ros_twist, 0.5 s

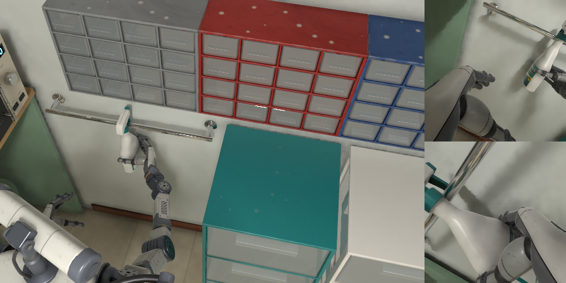R 641 34 731, 23 97 -6, 97 -23 5, 96, tips 14 -7 123, 20 105 124, 3 104 126, -13 105 122, -27 98 106. L 374 141 699, 61 -65 -45, -77 -62 -16, 96, tips 15 12 123, 21 -106 124, 4 -106 125, -13 -107 122, -28 -104 102. Camera -272 -450 2070, 60 11 -79, 21 -98 2

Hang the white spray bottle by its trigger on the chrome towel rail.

right_twist: {linear: {x: 0.002, y: 0.000, z: -0.036}, angular: {x: 0.00, y: -0.02, z: 0.00}}
right_gripper: {position: 0.082}
right_thumb: {thumb_x: 0.000, thumb_y: 0.000, thumb_z: 0.000}
right_index: {index_x: 0.000, index_y: 0.000, index_z: 0.000}
right_middle: {middle_x: 0.000, middle_y: 0.000, middle_z: 0.000}
right_ring: {ring_x: 0.000, ring_y: 0.000, ring_z: 0.000}
right_little: {little_x: 0.000, little_y: 0.000, little_z: 0.000}
left_twist: {linear: {x: 0.000, y: 0.000, z: 0.000}, angular: {x: 0.00, y: 0.00, z: 0.00}}
left_gripper: {position: 0.096}
left_thumb: {thumb_x: 0.000, thumb_y: 0.000, thumb_z: 0.000}
left_index: {index_x: 0.000, index_y: 0.000, index_z: 0.000}
left_middle: {middle_x: 0.000, middle_y: 0.000, middle_z: 0.000}
left_ring: {ring_x: 0.000, ring_y: 0.000, ring_z: 0.000}
left_little: {little_x: 0.000, little_y: 0.000, little_z: 0.000}
